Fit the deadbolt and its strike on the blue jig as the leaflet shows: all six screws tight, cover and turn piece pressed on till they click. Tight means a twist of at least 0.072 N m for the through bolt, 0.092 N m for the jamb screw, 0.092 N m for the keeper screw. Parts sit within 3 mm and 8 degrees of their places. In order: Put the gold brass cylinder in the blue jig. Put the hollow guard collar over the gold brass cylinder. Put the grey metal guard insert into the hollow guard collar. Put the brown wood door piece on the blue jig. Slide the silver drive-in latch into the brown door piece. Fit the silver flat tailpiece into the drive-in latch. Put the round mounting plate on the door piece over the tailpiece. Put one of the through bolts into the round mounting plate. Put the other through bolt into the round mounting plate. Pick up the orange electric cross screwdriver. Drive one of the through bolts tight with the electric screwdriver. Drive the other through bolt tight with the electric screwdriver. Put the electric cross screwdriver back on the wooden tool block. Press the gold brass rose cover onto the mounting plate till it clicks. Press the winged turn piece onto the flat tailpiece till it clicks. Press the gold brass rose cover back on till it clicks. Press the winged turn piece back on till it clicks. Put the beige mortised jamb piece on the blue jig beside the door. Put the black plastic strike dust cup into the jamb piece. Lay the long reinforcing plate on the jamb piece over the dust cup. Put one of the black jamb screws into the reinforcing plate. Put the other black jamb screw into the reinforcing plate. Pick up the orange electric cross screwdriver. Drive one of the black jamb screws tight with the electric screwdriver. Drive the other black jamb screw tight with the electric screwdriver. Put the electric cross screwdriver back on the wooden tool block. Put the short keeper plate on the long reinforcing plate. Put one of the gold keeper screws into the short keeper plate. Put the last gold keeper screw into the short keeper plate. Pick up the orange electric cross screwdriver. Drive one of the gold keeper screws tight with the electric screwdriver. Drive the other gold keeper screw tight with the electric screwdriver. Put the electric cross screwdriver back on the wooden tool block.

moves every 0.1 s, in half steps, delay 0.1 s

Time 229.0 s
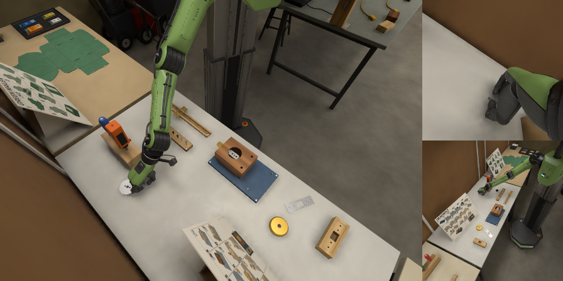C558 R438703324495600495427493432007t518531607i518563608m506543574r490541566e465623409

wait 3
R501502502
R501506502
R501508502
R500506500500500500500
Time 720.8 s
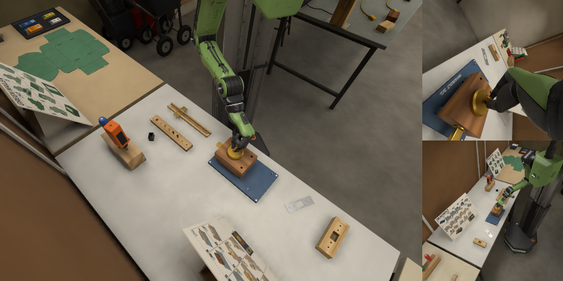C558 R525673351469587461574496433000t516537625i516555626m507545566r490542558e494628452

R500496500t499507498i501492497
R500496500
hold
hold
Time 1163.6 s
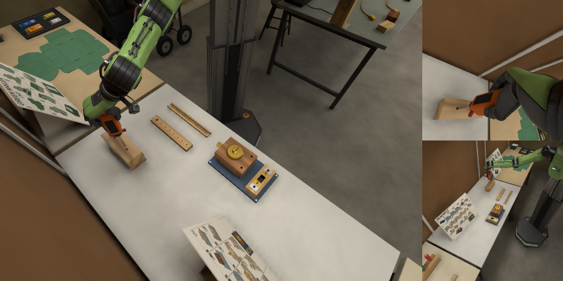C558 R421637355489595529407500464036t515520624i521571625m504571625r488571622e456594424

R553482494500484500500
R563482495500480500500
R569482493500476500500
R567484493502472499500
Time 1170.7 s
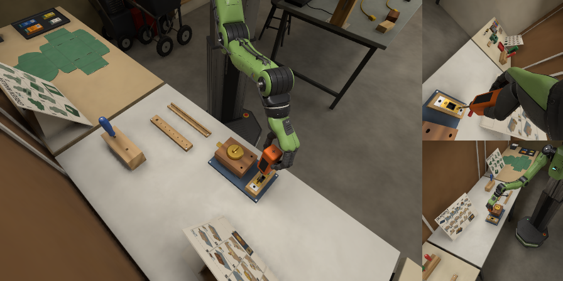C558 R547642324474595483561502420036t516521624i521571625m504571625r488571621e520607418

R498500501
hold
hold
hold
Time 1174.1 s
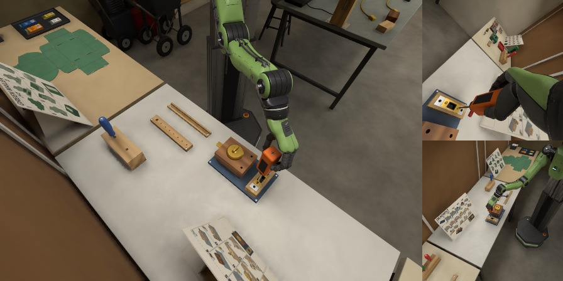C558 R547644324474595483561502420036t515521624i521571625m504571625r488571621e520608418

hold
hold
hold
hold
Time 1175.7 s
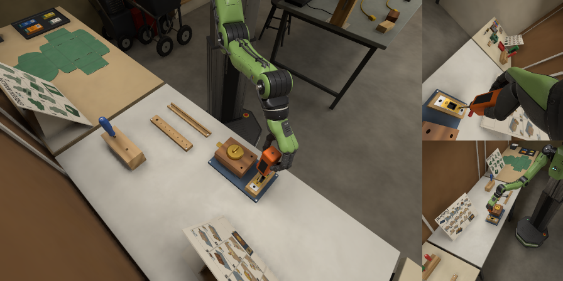C558 R547644324474595483561502420036t515521624i521571625m504571625r488571621e520608418

hold
hold
R498504501
hold
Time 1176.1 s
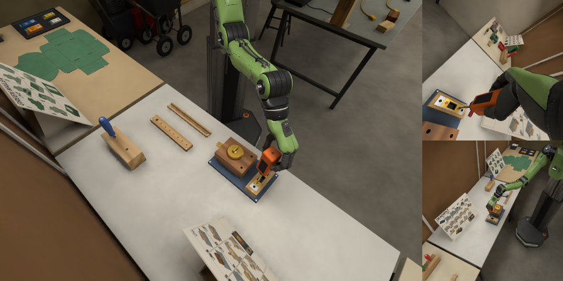C558 R547645325474595483561502420036t515521624i521571625m504571625r488571621e520608418

hold
R499504498
hold
hold
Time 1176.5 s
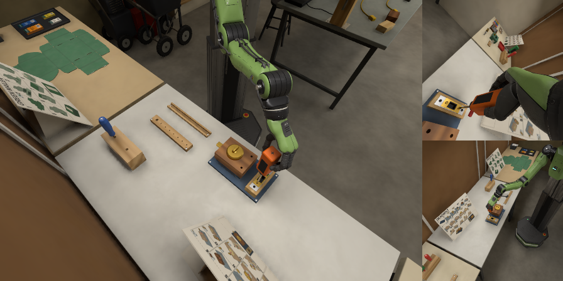C558 R547645325474595483561502420036t515521624i521571625m504571625r488571621e520608418

hold
hold
hold
hold
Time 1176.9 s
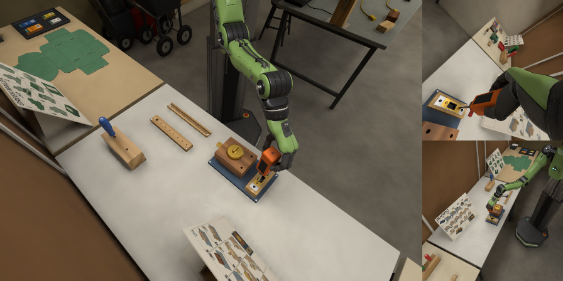C558 R547645324474595483561502420036t515521624i521571625m504571625r488571621e520607418

hold
hold
hold
hold
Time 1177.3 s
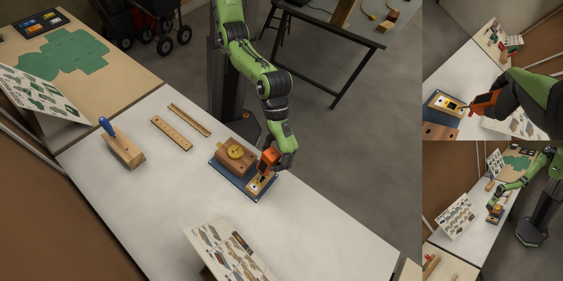C558 R547645324474595483561502420036t515521624i521571625m504571625r488571621e520607418

hold
Rt502536488r501494498
hold
hold
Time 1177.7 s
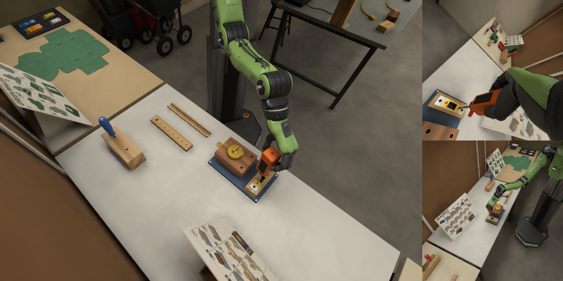C558 R547645324474595483561502420036t515521624i521571625m504571625r488571621e520607418

hold
hold
hold
hold
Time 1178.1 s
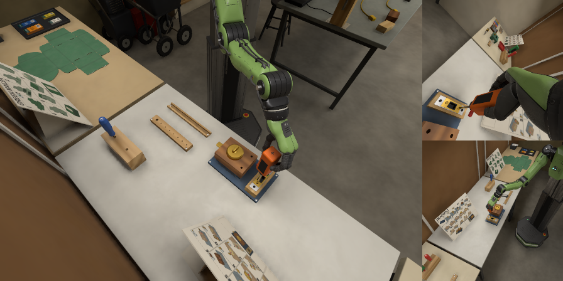C558 R547645324474595483561502420036t515520624i521571625m504571625r488571621e520607418

hold
hold
R500504500
hold
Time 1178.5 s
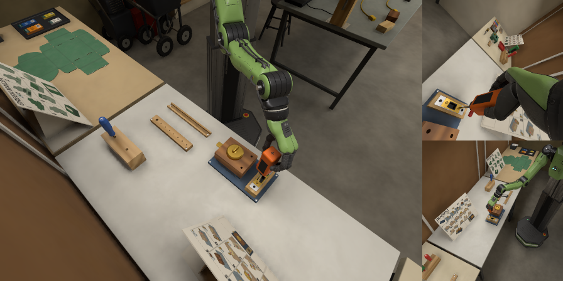C558 R547645324474595483561502420036t515520624i521571625m504571625r488571621e520607418

hold
R497504499
hold
hold
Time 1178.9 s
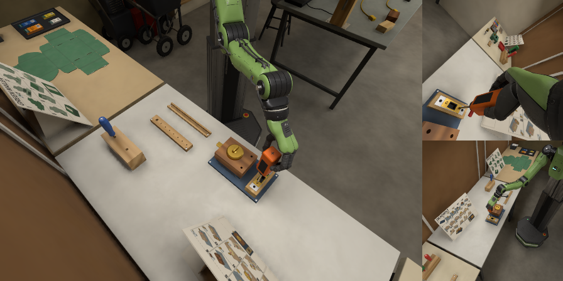C558 R547645324474595483561502420036t515520624i521571625m504571625r488571621e520607418

R498504501500500500500
hold
hold
hold
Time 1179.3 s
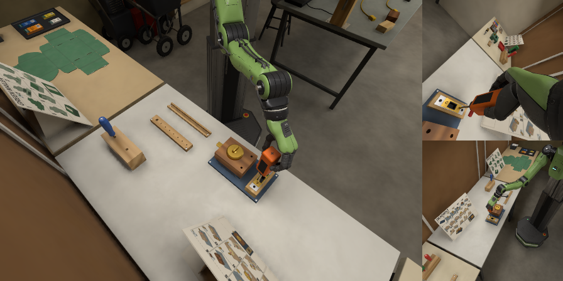C558 R547645325474595483561502420036t515520624i521571625m504571625r488571621e520608419

Rt503536488r501495499
hold
hold
hold
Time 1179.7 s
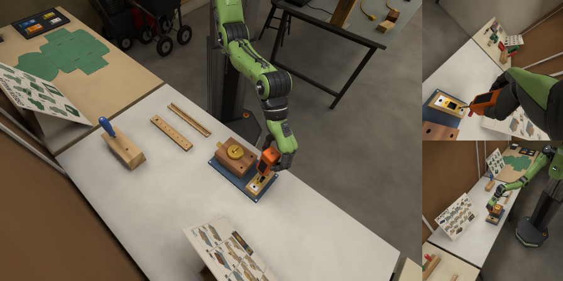C558 R547645325474595483561502420036t515520624i521571625m504571625r488571621e520608419

R499502498
hold
hold
hold
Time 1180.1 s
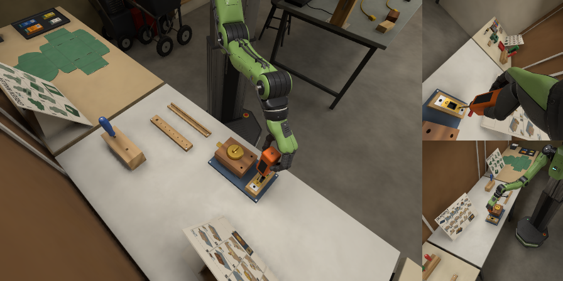C558 R547645324474595483561502420036t516520624i521571625m504571625r489571621e520608418

hold
hold
hold
hold
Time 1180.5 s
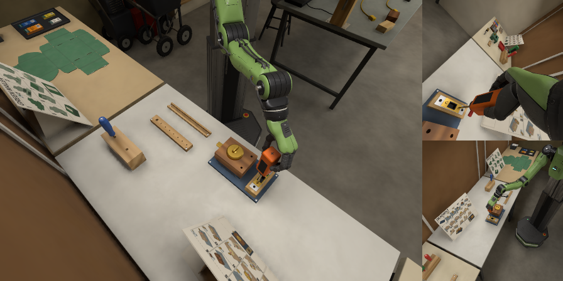C558 R547645324474595483561502420036t516520624i521571625m504571625r489571621e520608418

hold
hold
hold
hold
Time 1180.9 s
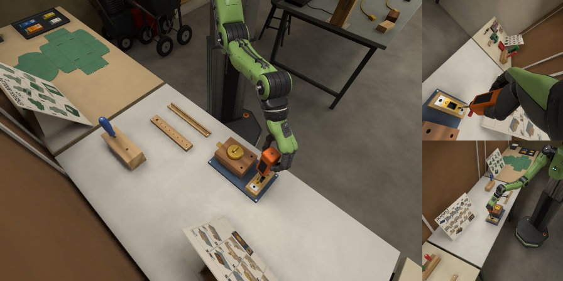C558 R547645324474595483561502420036t516520624i521571625m504571625r489571621e520608418

hold
hold
hold
hold
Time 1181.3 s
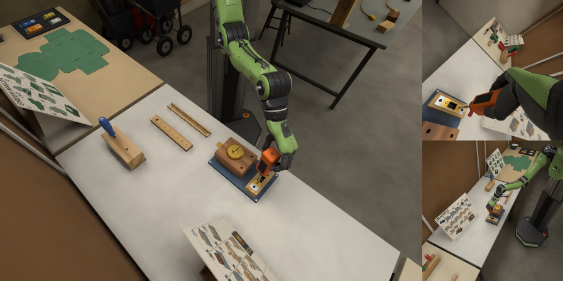C558 R547645324474595483561502420036t516520624i521571625m504571625r489571621e520608418

hold
hold
hold
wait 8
R497502499
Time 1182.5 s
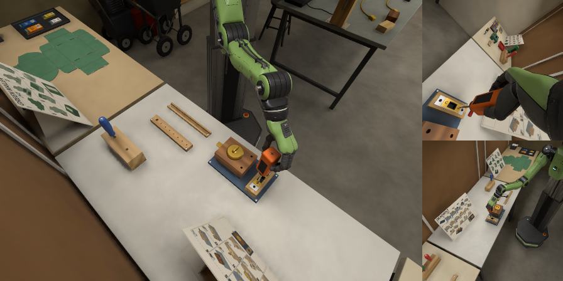C558 R547645324474595483561502420036t516520624i521571625m504571625r489571621e520608418

hold
R500502500
hold
hold
R498502501
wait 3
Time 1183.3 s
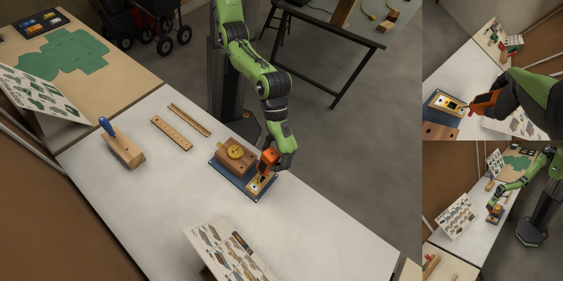C558 R547645325474595483560502420036t516520624i521571625m504571625r489571621e520608419

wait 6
R500504500
hold
Rt503536487r500495499
hold
hold
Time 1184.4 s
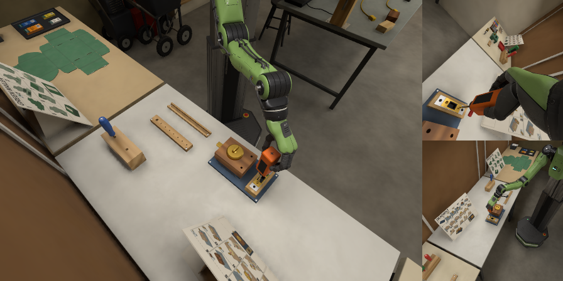C558 R547645325474595483560502420036t516520624i521571625m504571625r488571621e520608419

hold
hold
hold
R499502498
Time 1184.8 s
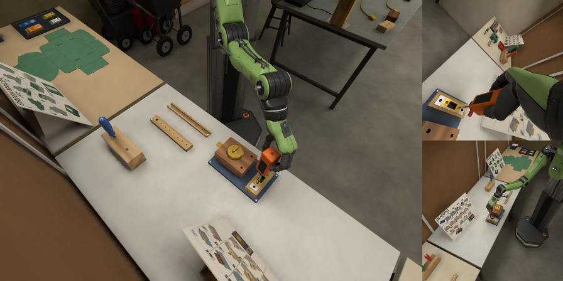C558 R547645325474595483561502420036t516521624i521571625m504571625r488571621e520608419

hold
hold
R500502500
hold
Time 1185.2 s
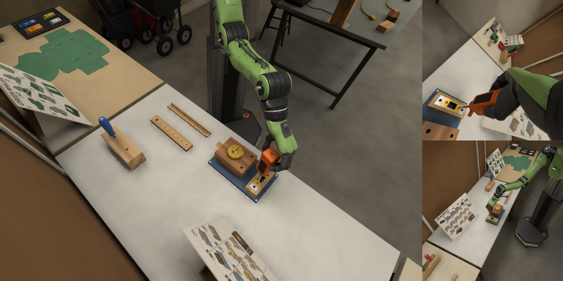C558 R547645324474595483561502420036t516521624i521571625m504571625r488571621e520608418

hold
hold
R499502498
hold
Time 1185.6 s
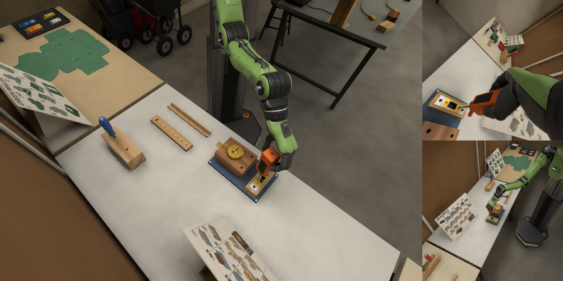C558 R547645325474595483561502420036t516521624i521571625m504571625r488571621e520608419

R499504498
hold
hold
R498504501
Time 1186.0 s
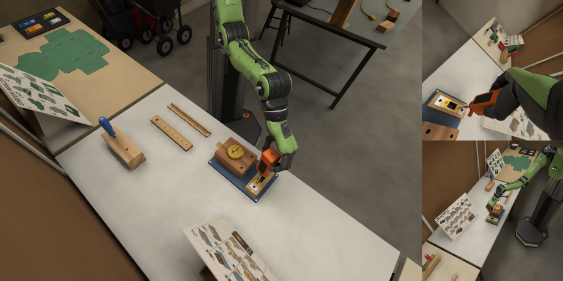C558 R547646324474595483561502420036t516521624i521571625m504571625r488571621e520608418

hold
hold
hold
hold
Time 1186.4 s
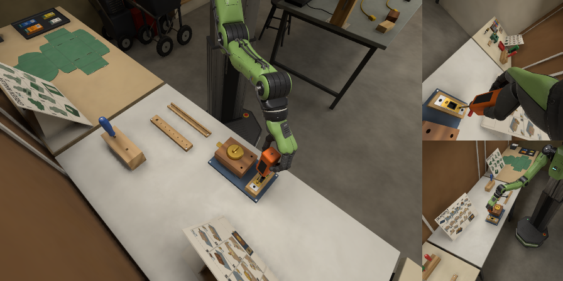C558 R547646324474595483561502420036t516521624i521571625m504571625r488571621e520608419

hold
hold
hold
hold
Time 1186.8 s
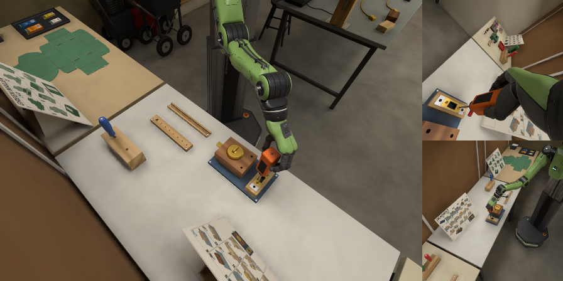C558 R547646324474595483561502420036t516521624i521571625m504571625r488571621e520608419

hold
hold
hold
hold
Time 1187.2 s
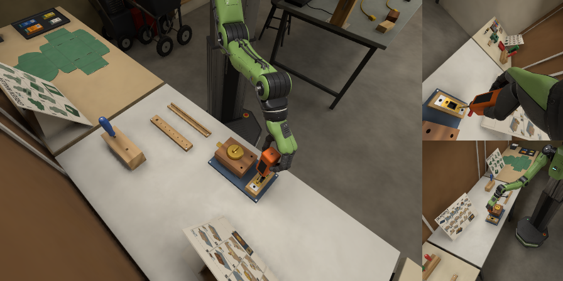C558 R547646324474595483560502420036t516521624i521571625m504571625r488571621e520608419

hold
hold
hold
hold
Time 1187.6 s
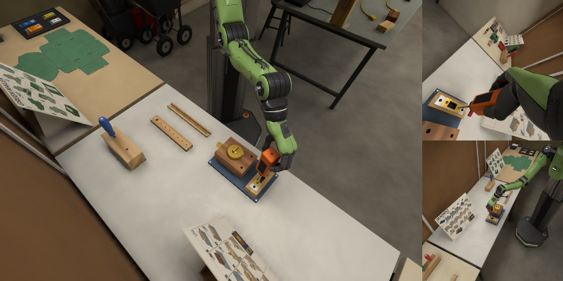C558 R547646324474595483560502420036t516521624i521571625m504571625r488571621e520608419

hold
hold
hold
hold
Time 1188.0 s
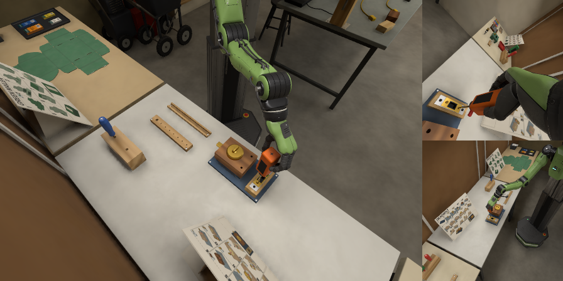C558 R547646324474595483560502420036t516521624i521571625m504571625r488571621e520608419

R499504498
hold
hold
hold
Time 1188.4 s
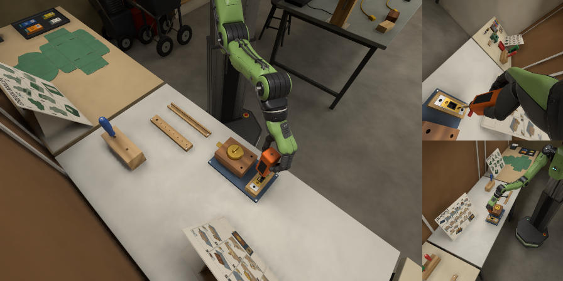C558 R547646324474595483560502420036t516521624i521571625m504571625r488571621e520608418

hold
hold
hold
hold
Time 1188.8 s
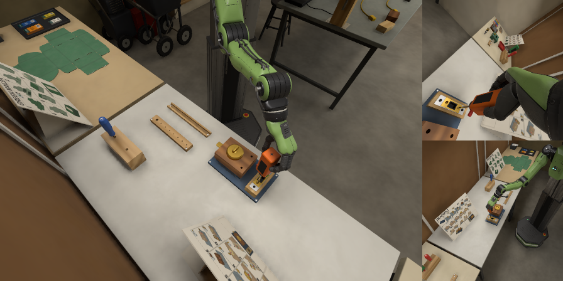C558 R547646324474595483560502420036t516521624i521571625m504571625r488571621e520608418

hold
hold
R498502501
hold
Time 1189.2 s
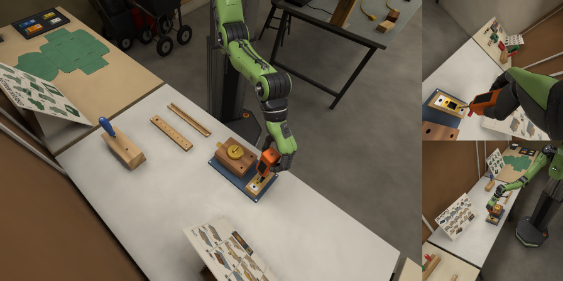C558 R547646324474595483560502420036t516521624i521571625m504571625r488571621e520608418

hold
hold
hold
hold
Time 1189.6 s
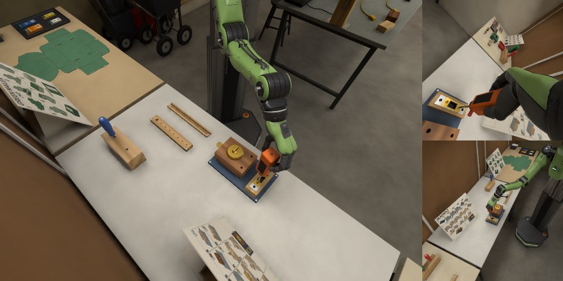C558 R546646324474595483560502420036t516521624i521571625m504571625r488571621e520608419

hold
hold
hold
hold
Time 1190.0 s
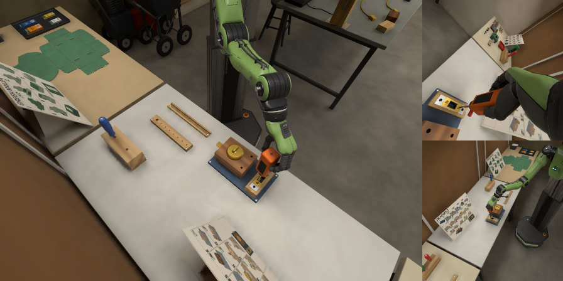C558 R546646324474595483560502420036t516521624i521571625m504571625r488571621e520608419

Rt501536487i498478493r500495499
hold
hold
hold
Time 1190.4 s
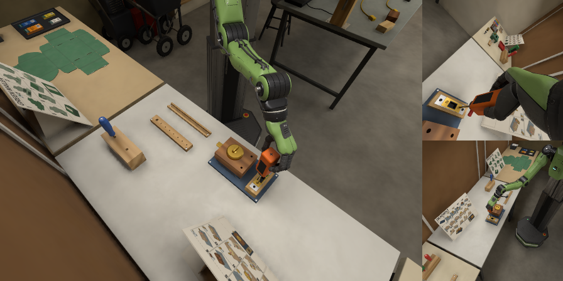C558 R546646324474595483560502420036t516521624i520571625m504571625r488571621e520608419

hold
R499502498
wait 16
Rt501536488i501478494r500495499
hold
hold
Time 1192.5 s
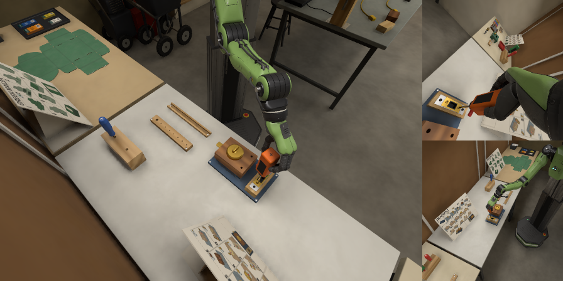C558 R546646324474595483560502420036t515521624i520571625m504571625r487571621e520608418

hold
R497504499
hold
hold
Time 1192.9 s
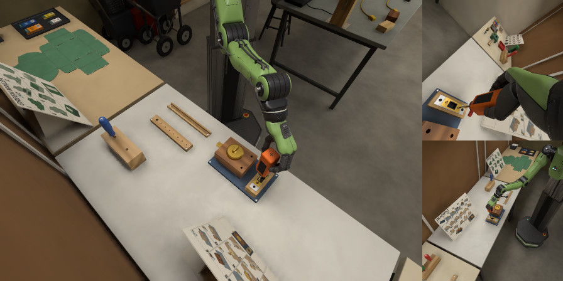C558 R546646324474595483560502420036t515520624i521571625m504571625r487571621e520608418

R500504500
hold
hold
hold
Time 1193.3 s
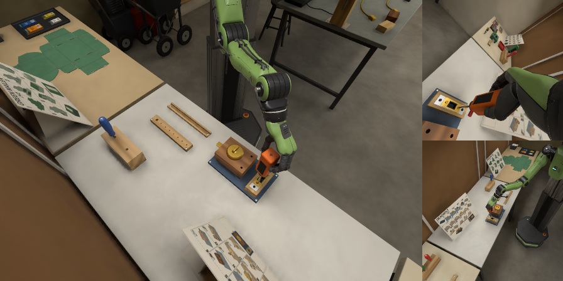C558 R546646324474595483560502420036t515520624i521571625m504571625r487571622e520608418

hold
hold
hold
R498504501
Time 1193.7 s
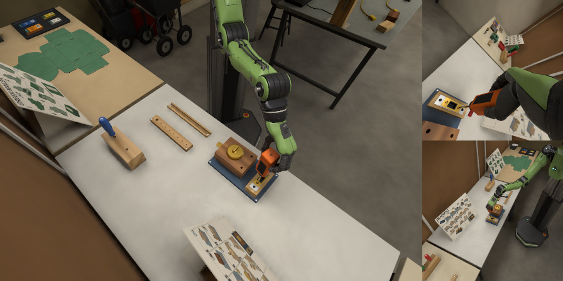C558 R546646324474595483560502420036t515520624i521571625m504571625r487571622e520608418

hold
hold
hold
hold
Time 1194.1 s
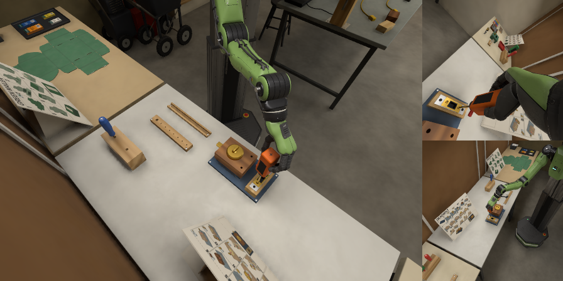C558 R546646324474595483560502420036t515520624i521571625m504571625r487571622e520608419

hold
hold
hold
R499502498
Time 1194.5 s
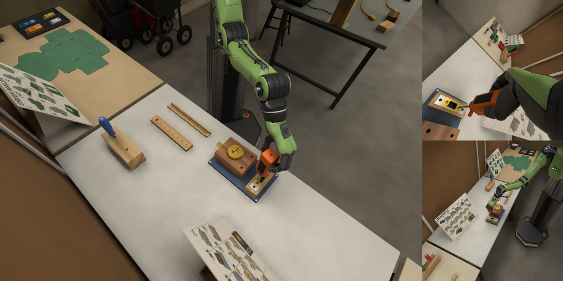C558 R546646324474595483560502420036t515520624i521571625m504571625r487571622e520608419

hold
hold
hold
hold
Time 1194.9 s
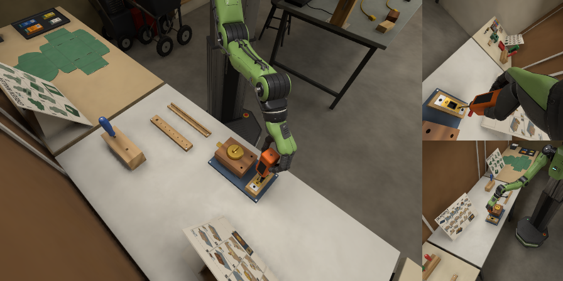C558 R546646324474595483560502420036t515520624i521571625m504571625r487571622e520608418

hold
hold
hold
hold
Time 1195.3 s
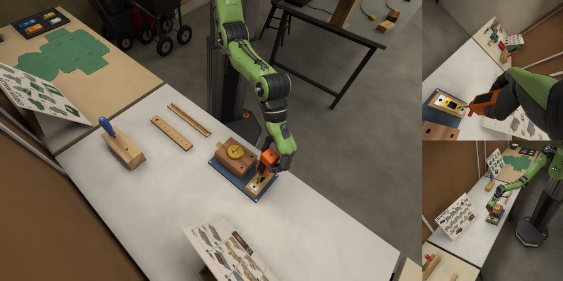C558 R546646324474595483560502420036t515520624i521571625m504571625r487571622e520608418

hold
R498502501
hold
hold
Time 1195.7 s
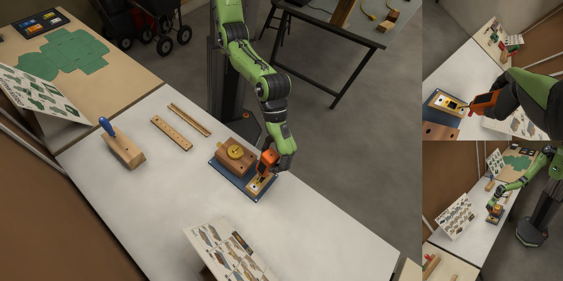C558 R546647324474595483560502420036t515520624i521571625m504571625r487571622e520608419

R500504500
hold
hold
hold
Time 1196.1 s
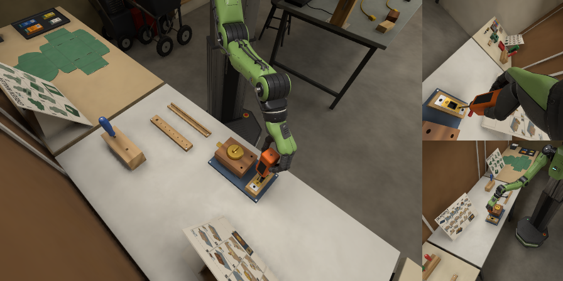C558 R547647324474595483560502420036t515520624i521571625m504571625r487571622e520608419

hold
hold
hold
hold
